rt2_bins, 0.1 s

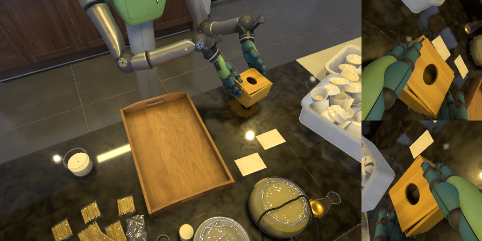R 619 203 142, 30 91 -30, 73 -42 -55, 31, tips 56 104 74, 27 145 93, 4 155 100, -18 146 96, -40 123 85. L 622 209 142, 41 -86 -29, -67 -50 55, 31, tips 55 -104 74, 28 -145 94, 4 -155 99, -18 -146 95, -40 -123 85. Camera 1123 -419 816, -50 31 -81, 52 85 0

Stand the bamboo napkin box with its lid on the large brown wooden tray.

0 128 125 129 128 128 127 180 128 128 128 128 127 129 128 128 128 128 127 129 128 128 128 128 125 130 128 128 127 185 128 128 128 127 129 129 128 128 128 128 128 128 128 128 128
